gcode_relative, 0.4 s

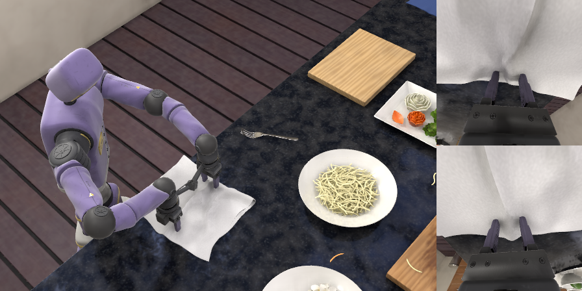R 296 -230 14, -1 0 -100, 79 -61 -1, 35. L 415 -77 14, -1 0 -100, -79 61 1, 34. Camera 503 -1168 1440, -3 66 -75, 100 -3 -6

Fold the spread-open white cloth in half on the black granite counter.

T1 G91 G1 X4.1 Y4.6 Z0.0 A0.0 B0.0 C0.0 S56.4
T2 G91 G1 X4.1 Y4.6 Z0.0 A0.1 B0.1 C-0.1 S56.0
